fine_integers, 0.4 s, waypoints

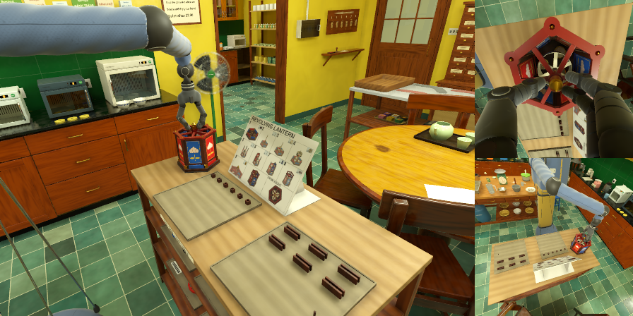R 895 87 214, 0 -1 -100, 97 -25 1, 33, tips 0 -27 176, 15 30 178, -15 27 178. Base. Camera 307 -1088 679, 52 72 -45, 80 -60 -5
89487,8742,21365,24706,19192,-105,3291,0,-2693,17603,1517,3024,17796,-1517,2670,17800,0,0,0

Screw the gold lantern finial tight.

89385,8509,21462,19194,24747,-176,3096,0,-2794,17703,1517,2629,17767,-1517,2594,17783,6,8,4
